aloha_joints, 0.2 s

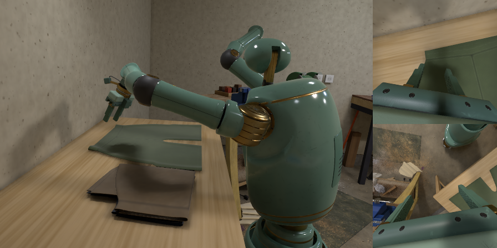R joints 140 -15 66 99 -10 149 20, 370 -443 1124, 0 0 -100, 0 100 0, 110. L joints 125 28 -101 72 -129 98 18, 724 223 941, 40 18 -90, 9 -98 -15, 50. Torso joints 155. Base. Camera -102 980 1231, 50 -83 -27, -85 -53 6
[2.189, 0.481, -1.766, 1.250, -2.245, 1.715, 0.308, 0.45, 2.445, -0.268, 1.146, 1.729, -0.170, 2.597, 0.354, 1.00, 0.155, 0.000, 0.000, 0.000]

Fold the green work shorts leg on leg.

[2.145, 0.489, -1.751, 1.219, -2.292, 1.679, 0.454, 0.43, 2.444, -0.268, 1.146, 1.729, -0.170, 2.597, 0.354, 1.00, 0.155, 0.000, 0.000, -0.001]
